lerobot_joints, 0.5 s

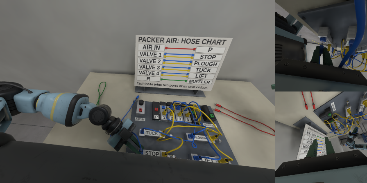R joints 102 84 -70 75 134 -88 -77, 464 -519 251, 26 70 -67, -94 34 0, 25. L joints 99 43 -108 130 115 -31 -62, 236 6 87, -42 -75 -51, 87 -49 0, 12. Torso joints 435. Base. Head 5 50. Camera 175 7 522, 64 6 -76, 9 -100 0
{"right_j1.pos": 102.0, "right_j2.pos": 84.4, "right_j3.pos": -69.7, "right_j4.pos": 74.7, "right_j5.pos": 133.6, "right_j6.pos": -88.3, "right_j7.pos": -77.1, "right_grip.pos": 23, "left_j1.pos": 99.2, "left_j2.pos": 43.2, "left_j3.pos": -107.7, "left_j4.pos": 130.2, "left_j5.pos": 115.4, "left_j6.pos": -30.7, "left_j7.pos": -62.3, "left_grip.pos": 11, "t1.pos": 435.0, "forward.pos": 0.0, "left.pos": 0.0, "turn_left.pos": 0.0, "pan.pos": 5.4, "tilt.pos": 49.9}

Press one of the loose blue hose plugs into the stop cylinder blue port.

{"right_j1.pos": 102.0, "right_j2.pos": 84.4, "right_j3.pos": -69.7, "right_j4.pos": 74.6, "right_j5.pos": 133.6, "right_j6.pos": -88.3, "right_j7.pos": -77.1, "right_grip.pos": 23, "left_j1.pos": 97.0, "left_j2.pos": 43.0, "left_j3.pos": -107.9, "left_j4.pos": 128.7, "left_j5.pos": 114.7, "left_j6.pos": -30.7, "left_j7.pos": -64.2, "left_grip.pos": 0, "t1.pos": 435.0, "forward.pos": 0.0, "left.pos": -0.1, "turn_left.pos": 0.0, "pan.pos": 5.4, "tilt.pos": 49.8}
